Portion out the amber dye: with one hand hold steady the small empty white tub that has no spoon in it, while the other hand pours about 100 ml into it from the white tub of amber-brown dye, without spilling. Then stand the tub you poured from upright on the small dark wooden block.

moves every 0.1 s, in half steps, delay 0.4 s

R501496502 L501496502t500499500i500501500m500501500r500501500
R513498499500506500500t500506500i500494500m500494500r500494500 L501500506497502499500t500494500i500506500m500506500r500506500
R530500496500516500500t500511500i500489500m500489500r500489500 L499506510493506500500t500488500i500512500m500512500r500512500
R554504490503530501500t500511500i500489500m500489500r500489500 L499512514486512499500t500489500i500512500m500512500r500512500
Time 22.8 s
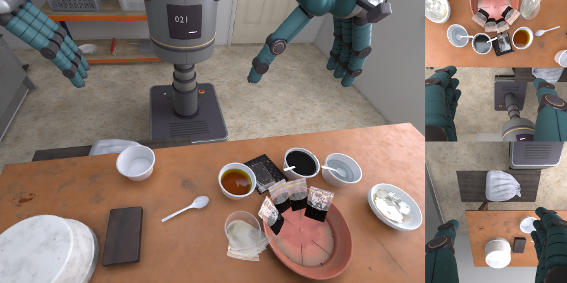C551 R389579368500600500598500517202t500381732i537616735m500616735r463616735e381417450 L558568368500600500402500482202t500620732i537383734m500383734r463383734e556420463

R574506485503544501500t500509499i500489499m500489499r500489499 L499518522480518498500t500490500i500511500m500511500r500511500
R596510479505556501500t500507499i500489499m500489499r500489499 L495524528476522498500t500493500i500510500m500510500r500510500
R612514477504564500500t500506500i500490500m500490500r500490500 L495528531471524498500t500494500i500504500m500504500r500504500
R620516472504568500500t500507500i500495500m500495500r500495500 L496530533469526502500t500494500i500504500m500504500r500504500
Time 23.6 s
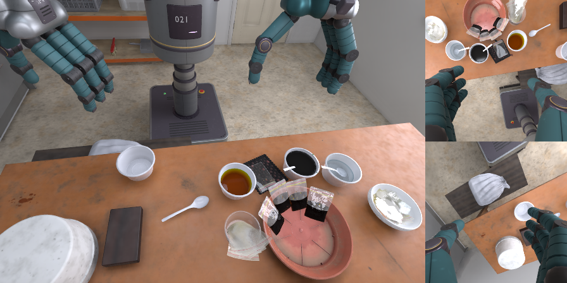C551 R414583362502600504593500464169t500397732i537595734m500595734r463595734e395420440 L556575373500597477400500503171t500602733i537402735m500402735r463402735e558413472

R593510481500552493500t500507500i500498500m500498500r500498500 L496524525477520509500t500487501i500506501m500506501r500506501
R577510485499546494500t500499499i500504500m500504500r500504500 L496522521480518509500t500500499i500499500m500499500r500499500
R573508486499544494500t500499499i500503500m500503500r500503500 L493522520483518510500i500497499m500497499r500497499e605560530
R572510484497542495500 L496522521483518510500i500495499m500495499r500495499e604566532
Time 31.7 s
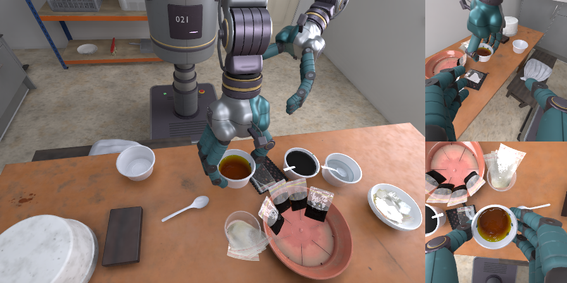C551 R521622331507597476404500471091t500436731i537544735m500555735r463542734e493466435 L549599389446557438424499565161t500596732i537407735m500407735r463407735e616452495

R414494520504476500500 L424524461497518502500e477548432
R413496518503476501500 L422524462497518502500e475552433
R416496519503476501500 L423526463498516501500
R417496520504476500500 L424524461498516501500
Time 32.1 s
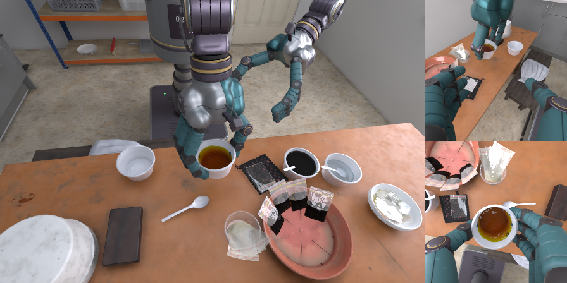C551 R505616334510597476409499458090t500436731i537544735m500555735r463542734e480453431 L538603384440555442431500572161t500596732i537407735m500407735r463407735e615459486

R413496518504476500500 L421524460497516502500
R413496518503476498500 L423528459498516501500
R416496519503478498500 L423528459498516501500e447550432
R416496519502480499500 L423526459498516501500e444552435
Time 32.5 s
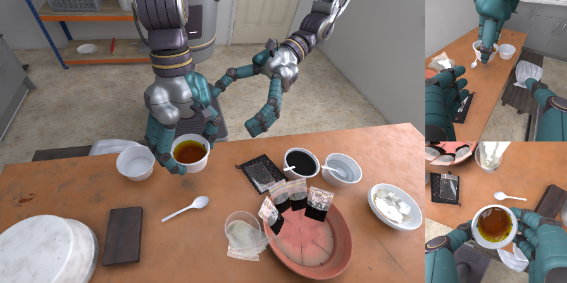C551 R488616338514597479419499441090t500436731i537544735m500555735r463542734e460446426 L522609375431553451442500581161t500596732i537407735m500407735r463407735e609468471

R419496519503480501500 L425526458497516502500
R417496520504482500500 L425526458497516502500
R418496518504486500500 L427528457497516502500
R424498516504490502500 L430526459498514501500e434558450
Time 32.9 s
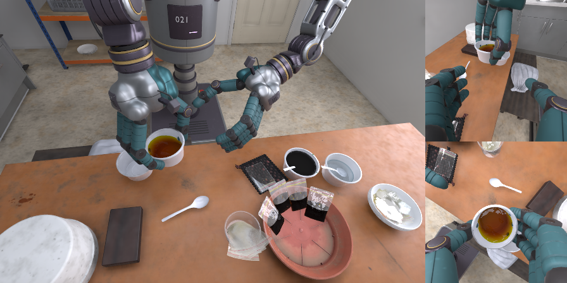C551 R470617342518597482431499427090t500436731i537544735m500555735r463542734e440442422 L505616366423550461454499589160t500596732i537407735m500407735r463407735e597478455

R431498517506492506500 L437524463497512499500
R445496516506496506500 L448520470496508500500
R456494512505498504500 L458516476497506502500
R465494511 L471512482498504501500
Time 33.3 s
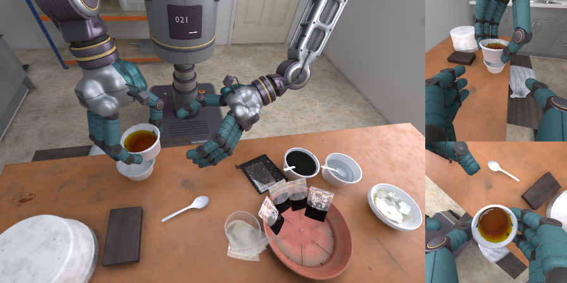C551 R453617346520597485442499418090t500436731i537544735m500555735r463542734e423441421 L488622357416547472468499595160t500596732i537407735m500407735r463407735e582489441

R476494507502500503500 L479506487
R489496504 L489500493497498499500
hold
hold
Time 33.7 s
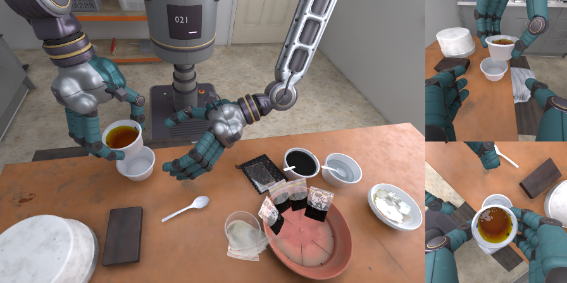C551 R440617349517598489446500416090t500436731i537544735m500555735r463542734e417440421 L476628350413545481478499598160t500596732i537407735m500407735r463407735e569499433

R502494503
L499496503500500500500
hold
hold
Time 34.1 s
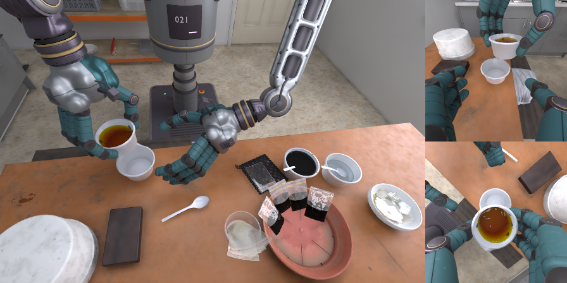C551 R436617350516598490446500416090t500436731i537544735m500555735r463542734e416440421 L473629348413545481479500598160t500596732i537407735m500407735r463407735e566501432

R502496503
hold
hold
hold
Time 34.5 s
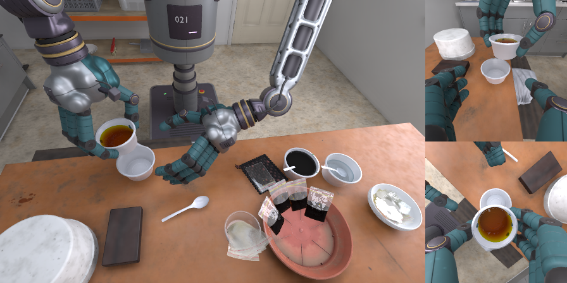C551 R437617350516598490446500416090t500436731i537544735m500555735r463542734e416440421 L473629348413545481479500598160t500596732i537407735m500407735r463407735e566501432

hold
hold
hold
hold
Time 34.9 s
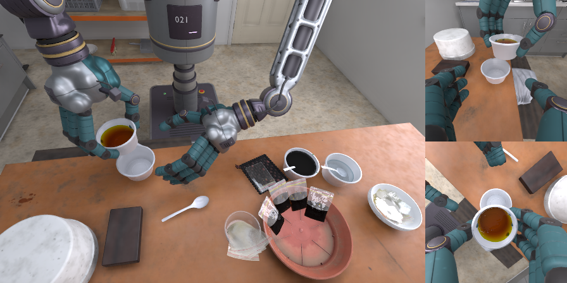C551 R437617350516598490446500416090t500436731i537544735m500555735r463542734e416440421 L473629348413545481479500598160t500596732i537407735m500407735r463407735e566501432

hold
hold
hold
hold
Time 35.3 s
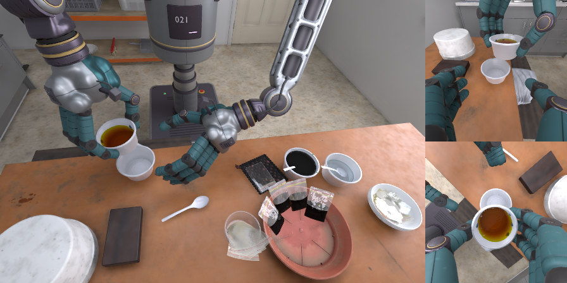C551 R437617350516598490446500416090t500436731i537544735m500555735r463542734e416440421 L473629348413545481479500598160t500596732i537407735m500407735r463407735e566501432

R501494502 L491502501t500496500i500505500m500505500r500505500
R501494502500500504500 L477510497
R503496501502500508500 L461518492499498503500i500505500m500505500r500505500
R505496501504500511500 L452522489499496505500t500497500i500503500m500503500r500503500e478550494
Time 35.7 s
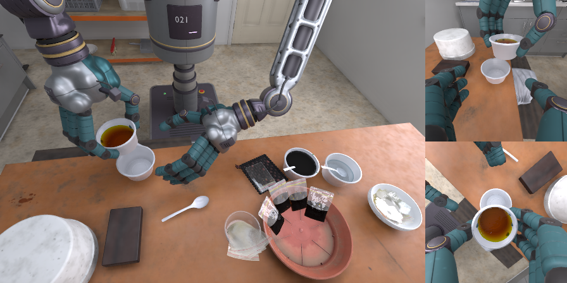C551 R437617350516598490446500416090t500436731i537544735m500555735r463542734e416440421 L473629348413545481479500598160t500596732i537407735m500407735r463407735e566501432

R505496501506498515500 L443524489499496505500e478560494
R504494500506498518500 L440522488497496506500t500497500i500504500m500504500r500504500e472554495
R504496500507500519500 L446516490496494505500t500496500i500505500m500505500r500505500e474544494
R505496501507500519500 L454510492t500494500i500507500m500507500r500507500e479534496
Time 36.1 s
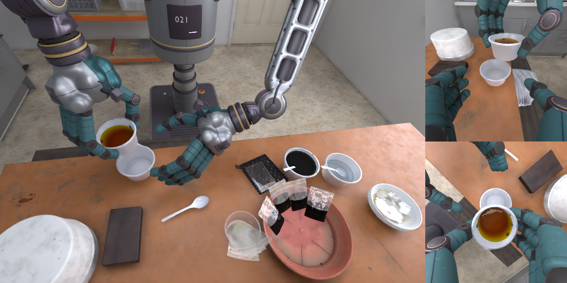C551 R437617350513599491446500416090t500436731i537544735m500555735r463542734e420440421 L468631347412544481479500598153t500593732i537411735m500411735r463411735e563505431

R507496500505498520500 L465504492498496501500t500489500e482528497
R507496500504498519500 L475500493499496503500t500490500i500507500m500507500r500507500e486522499
R504496500505498516500 L488498500t500491500i500511500m500511500r500511500e490514499
R503496501504498514500 Lt500493500i500512500m500512500r500512500
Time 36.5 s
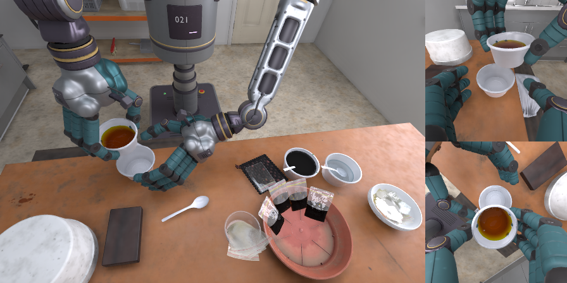C551 R437618350501600497446498416090t500436731i537544735m500555735r463542734e438442421 L454637344411540479477500597145t500589732i537416735m500416735r463416735e557516429

R504496502503500512500 Lt500494500i500512500m500512500r500512500
R503496501501500509500 Lt500493500i500505500m500505500r500505500
Lt500493500i500505500m500505500r500505500
Lt500503500i500501500m500501500r500501500
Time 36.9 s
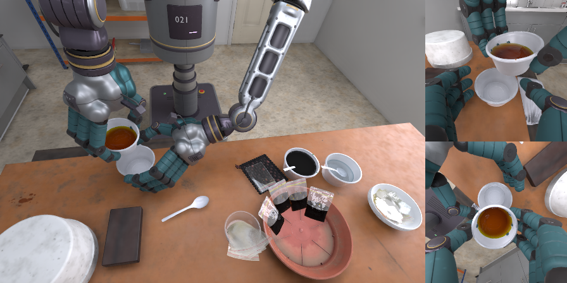C551 R438618349491600500447495415090t500436731i537544735m500555735r463542734e448446421 L450638343411539478476499597128t500580732i537423734m500423734r463423734e555518429

L499498503t500502500i500502500m500503500r500502500
Lt500499500i500502500m500504500r500502500
Lt500493500i500505500m500507500r500505500
hold
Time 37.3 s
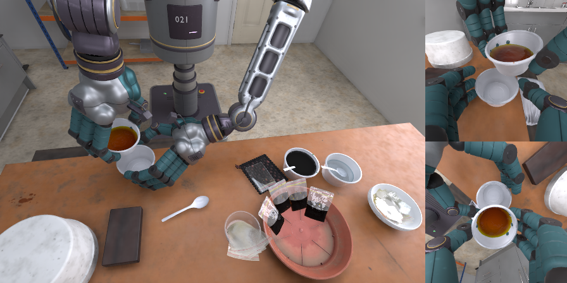C551 R438618349485599502448494415090t500436731i537544735m500555735r463542734e455448422 L450638343411539477475500597113t500574732i537433734m500433735r463433734e555518429

Lt500493500i500505500m500507500r500505500
Lt500493500i500504500m500508500r500504500
L501494502t500493500i500504500m500509500r500504500
L502494503t500493500
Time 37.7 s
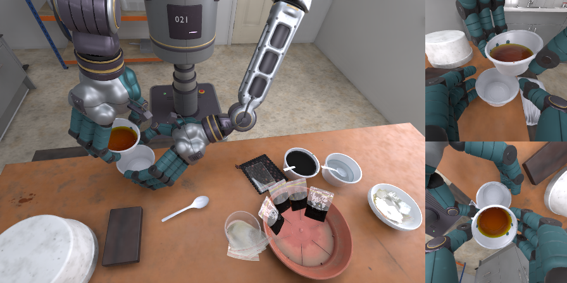C551 R438618349485599502448493415090t500436731i537544735m500555735r463542734e455448422 L450638343411539477475500597112t500575732i537436735m500434735r463436735e555518429

Lt500493500i500503500m500510499r500503500
R499494503 Lt500493500
hold
Lt500495500m500508500
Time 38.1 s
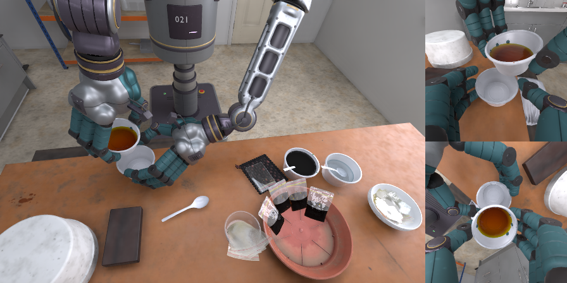C551 R438618349485599502448493415090t500436731i537544735m500555735r463542734e455448422 L450638343411539477475500597109t500572732i537441735m500435735r463441735e555518429

Lt500497500i500499500m500507500r500499500
hold
Lt500498500m500506500
Lt500499500i500499500r500499500
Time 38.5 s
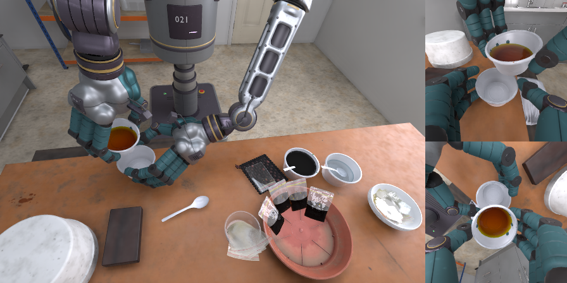C551 R438618349485599502448493415090t500436731i537544735m500555735r463542734e455448422 L450638343411539477475500597107t500571732i537444735m500436735r463444735e556518429

Li500498500m500505500r500498500
R499496503501500502500
R502496503505500504500 Lt500497500i500499500m500505499r500499500
R504494502507500508500 Lt500495500i500501500m500506499r500501500
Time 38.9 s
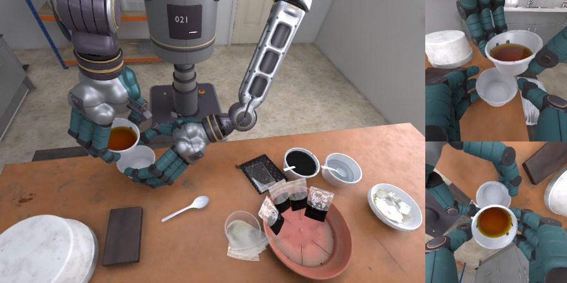C551 R438618349485599502448493415090t500436731i537544735m500555735r463542734e455448422 L450638343411539477475500597106t500571732i537443735m500436735r463443735e555518429

R504494502508500509500 Lt500493500i500502500m500507499r500502500
R504494502508500509500
R503496501506500510500 Lt500495500
R502496499505500509500 Lt500497500i500500499m500506500r500500499
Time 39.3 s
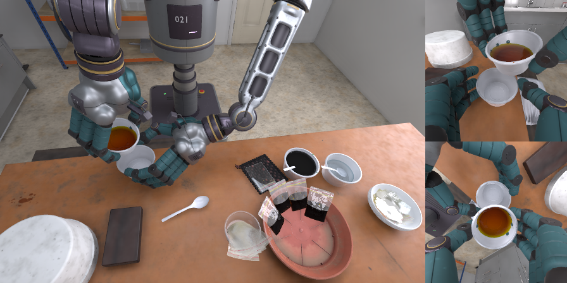C551 R438618350484599503448494415090t500436731i537544735m500555735r463542734e456449422 L450638343411539477475500597107t500572732i537442735m500437735r463442735e555518429

R501498502506500506500 Lt500498500i500499500m500505500r500499500
R501496502506500506500
R501496502504498507500 Lt500499500
R503494501504498507500 Li500499500m500505500r500499500
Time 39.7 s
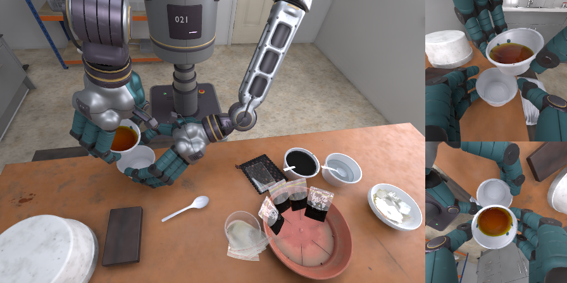C551 R438618349477597509448495415090t500436731i537544735m500555735r463542734e461454421 L450638343411539477475500597106t500571732i537443735m500437735r463443735e555518429

R502492499504500507500 Lt500498500
R500494500504500507500 Lt500496500
R501496502506500506500 Lt500495500i500501500m500506500r500501500
R501496502506500506500 Lm500506499
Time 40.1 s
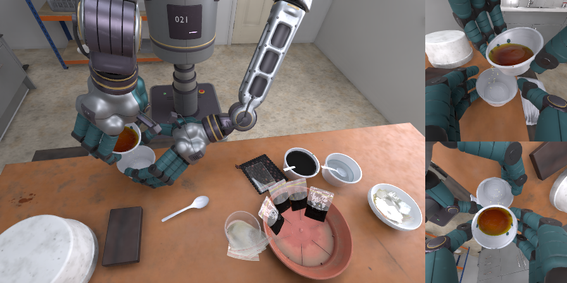C551 R438618349472595513448497414090t500436731i537544735m500555735r463542734e464459420 L450638343411539477475500597106t500572732i537443734m500437735r463443734e556518429

R503496501504500507500
R503496501504500507500
R503494501506500506500 Lt500496500
R500494500506500506500 Lt500497500m500505500
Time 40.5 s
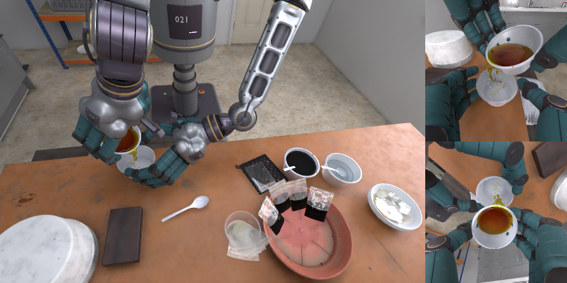C551 R438617349468593517448498414090t500436731i537544735m500555735r463542734e467463420 L450638343411539477475500597106t500572732i537442734m500437735r463442734e555518429

R500494500504500507500
R503496501504500507500 Lt500498500i500499500r500499500
R503496501506498506500
R501494502506498506500
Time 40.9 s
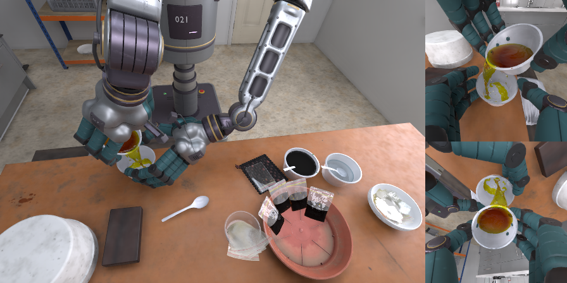C551 R439617349463591521448499414090t500436731i537544735m500555735r463542734e469469419 L450638343411539477475500597106t500572732i537443735m500437735r463443735e555518429

R499496503502500503500 Lt500497500
Lt500496500i500501500r500501500
R499494503 Lm500506500
hold
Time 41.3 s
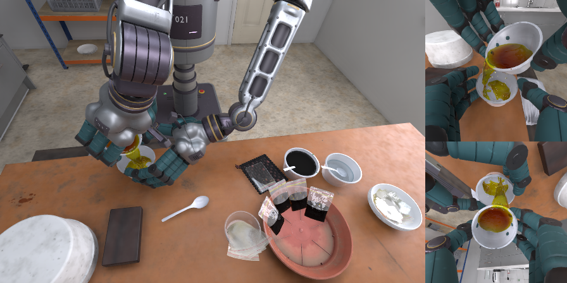C551 R439617349459588525449500414090t500436731i537544735m500555735r463542734e470474418 L450638343411539477475500597106t500572732i537442734m500437735r463442734e555518429

hold
hold
Lt500497500m500505499
hold
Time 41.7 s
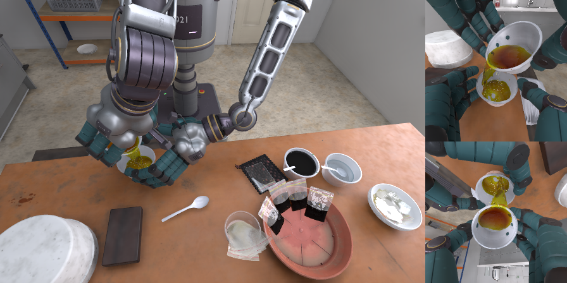C551 R439617349457587526449500414090t500436731i537544735m500555735r463542734e471476418 L450638343411539477475500597106t500572732i537443734m500437735r463443734e556518429

Li500499500r500499500
R499496503499500498500 Li500500499m500503500r500500499
R499496503495500496500 Li500501500r500501500
R498496504492500491500 Lt500499500i500500501r500500501
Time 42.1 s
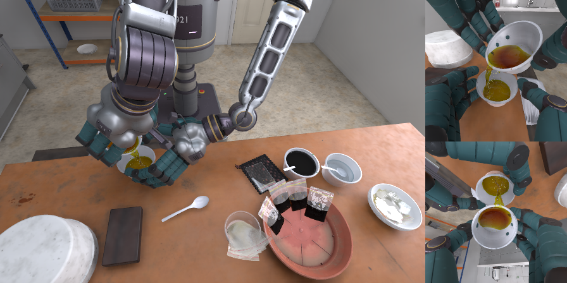C551 R439617349457587525449500414090t500436731i537544735m500555735r463542734e471476418 L450638343411539477475500597106t500572732i537443735m500437735r463443735e555518429

R496496505491500489500 Li500500501r500500501
R494496506490500487500
R498496504491500489500
R498494504494500494500
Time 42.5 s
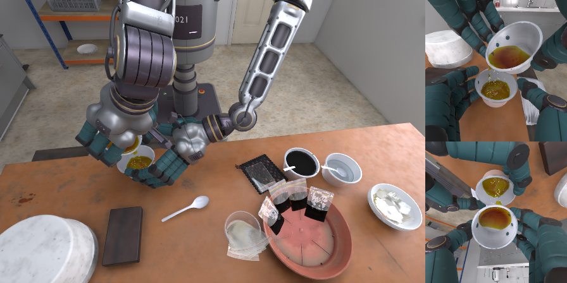C551 R439617349459588524449499414090t500436731i537544735m500555735r463542734e470474418 L450638343411539477475500597103t500571732i537443734m500440734r463443734e555518429

R500494504
hold
hold
Lt500499500
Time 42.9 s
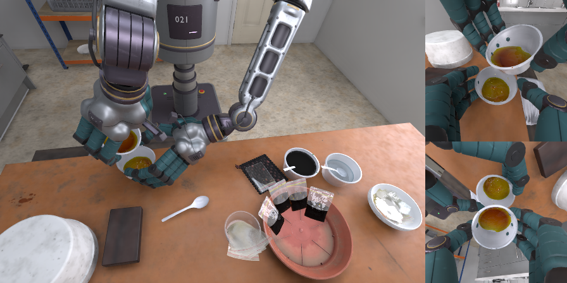C551 R438618349466592518449498414090t500436731i537544735m500555735r463542734e467465419 L450638343411539477475500597103t500571732i537443735m500439735r463442735e555518429

hold
hold
hold
R499496503499500498500
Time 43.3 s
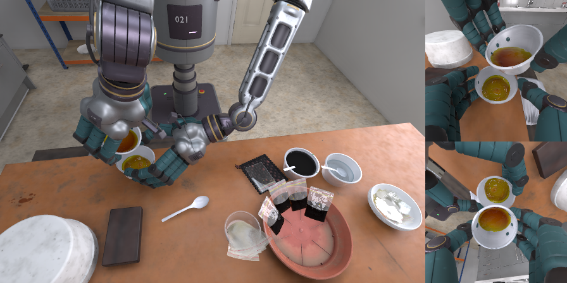C551 R438617349467593517449498414090t500436731i537544735m500555735r463542734e467464420 L450638343411539477475500597103t500571732i537443735m500440735r463442735e555518429

hold
hold
hold
hold
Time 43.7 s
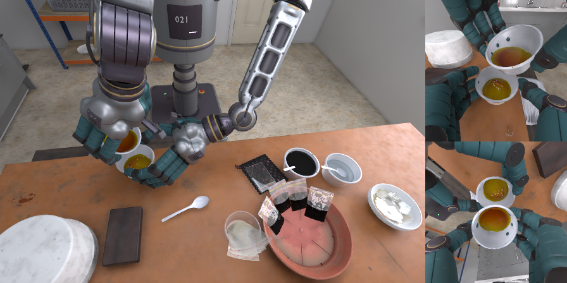C551 R438617349467593517449498414090t500436731i537544735m500555735r463542734e467464420 L450638343411539477475500597102t500571732i537443735m500440735r463442735e555518429

hold
hold
hold
hold
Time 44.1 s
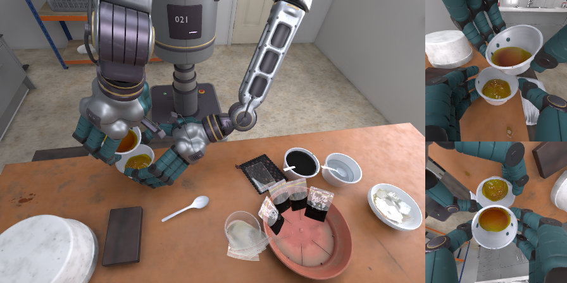C551 R438617349467593517449498414090t500436731i537544735m500555735r463542734e467464420 L450638343411539477475500597102t500571732i537443735m500440735r463442735e555518429

hold
hold
hold
hold
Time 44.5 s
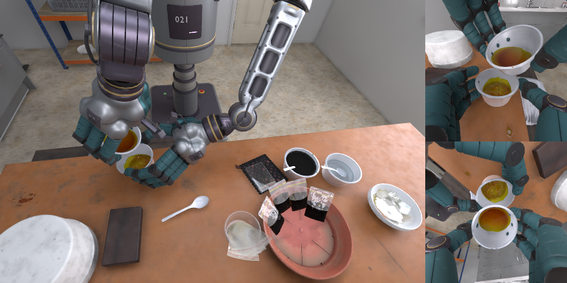C551 R438617349467593517449498414090t500436731i537544735m500555735r463542734e467464420 L450638343411539477475500597102t500571732i537443735m500440735r463442735e555518429

hold
hold
hold
Li500494500m500495500r500494500
